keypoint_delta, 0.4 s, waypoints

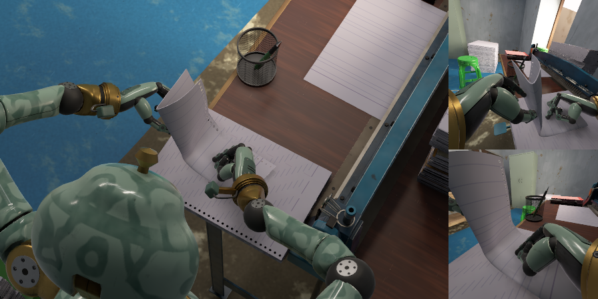R -25 1279 575, -62 70 36, 45 -6 89, 0, tips 18 37 67, 15 38 104, 5 36 62. L -102 1200 620, 70 57 -42, -51 0 -86, 20, tips 12 -17 104, 13 -62 105, 5 -36 62. Camera 1309, -1 91 42, 100 1 0

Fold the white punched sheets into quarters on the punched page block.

R498505502495496500496496500t501501501i498509502m500500500 L498499502502500504497500496t500500500i500500500m500500499
